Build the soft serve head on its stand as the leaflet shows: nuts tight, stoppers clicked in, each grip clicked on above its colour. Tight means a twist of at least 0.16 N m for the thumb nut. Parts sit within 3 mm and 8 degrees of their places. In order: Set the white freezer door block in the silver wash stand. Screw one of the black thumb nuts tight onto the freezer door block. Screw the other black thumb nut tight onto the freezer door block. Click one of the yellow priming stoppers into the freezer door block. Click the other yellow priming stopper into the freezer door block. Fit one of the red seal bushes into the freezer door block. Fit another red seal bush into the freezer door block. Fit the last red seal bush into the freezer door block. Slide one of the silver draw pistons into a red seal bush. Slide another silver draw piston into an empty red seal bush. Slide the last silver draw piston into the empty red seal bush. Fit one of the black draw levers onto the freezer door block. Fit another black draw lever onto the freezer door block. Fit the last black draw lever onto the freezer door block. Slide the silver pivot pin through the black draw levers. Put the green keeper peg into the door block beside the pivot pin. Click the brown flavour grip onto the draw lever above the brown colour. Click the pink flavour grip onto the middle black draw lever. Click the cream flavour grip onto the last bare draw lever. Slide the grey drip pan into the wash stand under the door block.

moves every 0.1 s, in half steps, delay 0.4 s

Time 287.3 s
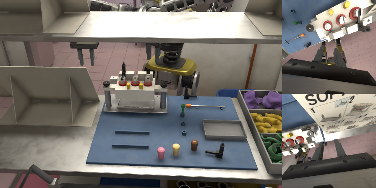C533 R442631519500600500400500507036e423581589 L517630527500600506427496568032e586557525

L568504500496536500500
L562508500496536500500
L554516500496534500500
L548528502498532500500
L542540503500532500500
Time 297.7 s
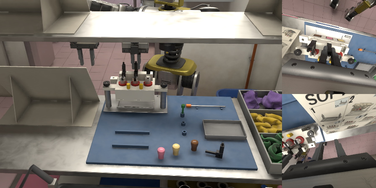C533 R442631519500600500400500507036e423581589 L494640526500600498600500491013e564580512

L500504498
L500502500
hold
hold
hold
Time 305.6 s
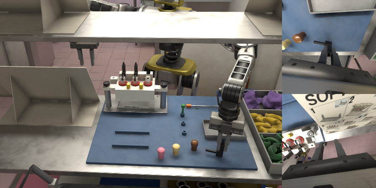C533 R442631519500600500400500507036e423581589 L571672431494599484594500467013e604610505

L491466534502480500500
L487472544502474500500
L484472550504470500500e524474513
L482470553504468500500
L480468557504466500500
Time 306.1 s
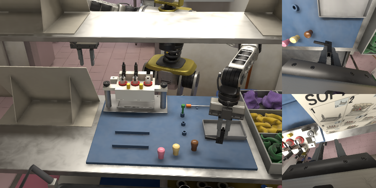C533 R442631519500600500400500507036e423581589 L569658436496599484597500476013e609603507

L482468557504464500500
L482468559504464500500
L480470557504466500500
L478472555502466498500
L476474553502466498500
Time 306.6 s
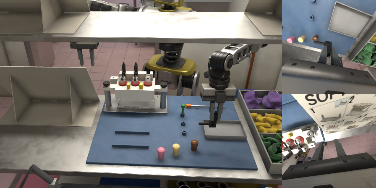C533 R442631519500600500400500507036e423581589 L565651449500599485600500502013e614598509

L474476553502466500500
L472480553502464502500
L468482555502464500500
L466482555502464500500
L464480555500464500500
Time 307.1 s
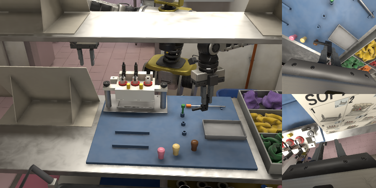C533 R442631519500600500400500507036e423581589 L559643465505599488593499536013e616593511

L466480555500464500500e482476499
L466480557500464500500
L466482555500466500500
L466482555500466500500
L468480553500464500500
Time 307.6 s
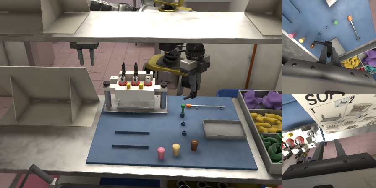C533 R442631519500600500400500507036e423581589 L551638478508599490578500562013e614590511

L468478553500464500500
L462480555500464500500
L452482558500466498500
L442488562500468498500e442468500
L434492564498470498500
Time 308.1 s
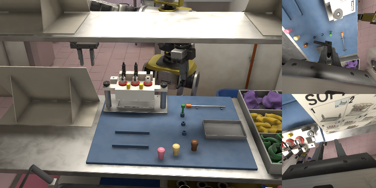C533 R442631519500600500400500507036e423581589 L543633493511599493554500584013e608584511

L430496562498472500500
L428500558498476500500
L432500554498480500500
L436500550498484500500
L445502542500486502500
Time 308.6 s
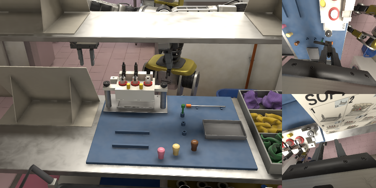C533 R442631519500600500400500507036e423581589 L528629509515599496527500596013e594577511

L457508535500488500500e454490513
L473518521500492500500
L486526512
L496526504
L500522502
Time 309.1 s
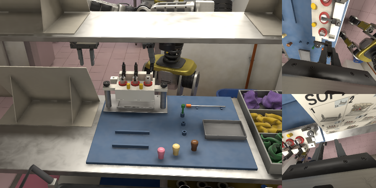C533 R442631519500600500400500507036e423581589 L511630523516599497510501600013e573572513

L502512500
hold
hold
hold
L498500500
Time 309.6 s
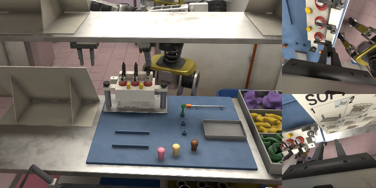C533 R442631519500600500400500507036e423581589 L509636525516599497508502600013e571574513

L498498500
L498498500500498498500
L498498500
L498498500502498498500
hold
hold
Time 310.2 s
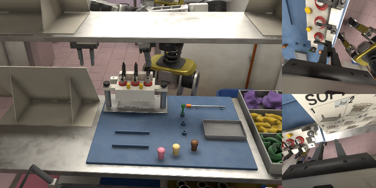C533 R442631519500600500400500507036e423581589 L509636525516599497508502600013e571574513

L500502500500500498500
hold
L500504500
L500506500
L500506500
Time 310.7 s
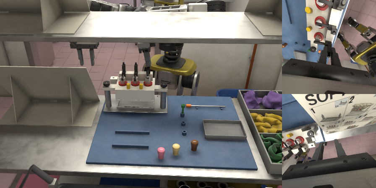C533 R442631519500600500400500507036e423581589 L508635525517598498507501600013e570574513

hold
hold
hold
L500502500
L500506500
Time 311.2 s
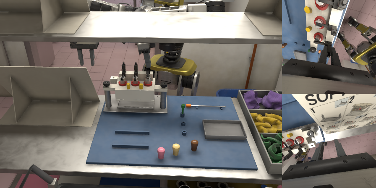C533 R442631519500600500400500507036e423581589 L508636525518598498507501600013e569575513

L500508500
L500506500
hold
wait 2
L500504500
L500506500
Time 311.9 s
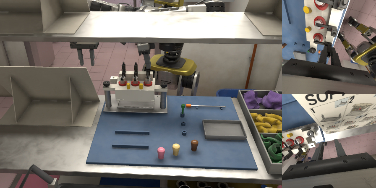C533 R442631519500600500400500507036e423581589 L508638525518598498507500600013e569575513

L500508500
L500506500
L500504500
hold
hold
L500498500
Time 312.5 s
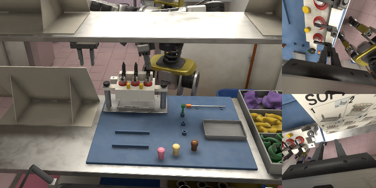C533 R442631519500600500400500507036e423581589 L508639525518598498507500600013e569576512

L500494502
hold
hold
hold
hold
L498500500
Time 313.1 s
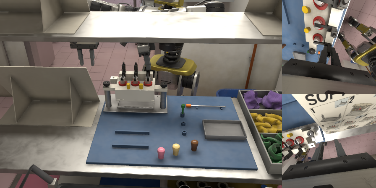C533 R442631519500600500400500507036e423581589 L508639525518598498507501600013e569576512

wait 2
L500502498
L500506498
L500510498
L500508500
hold
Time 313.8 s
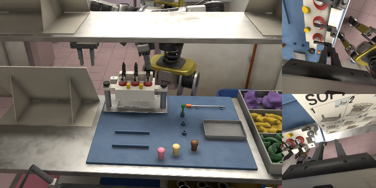C533 R442631519500600500400500507036e423581589 L508639525518598498507500600013e569576513

L500502500
hold
hold
L500502502
L500504502
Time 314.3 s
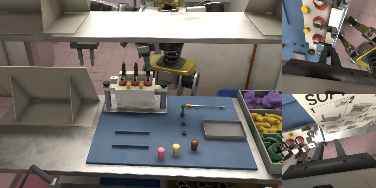C533 R442631519500600500400500507036e423581589 L508640525518598498507501600013e569576512

L500506500
L500506500502500500500
hold
hold
L500504500500500500521
hold
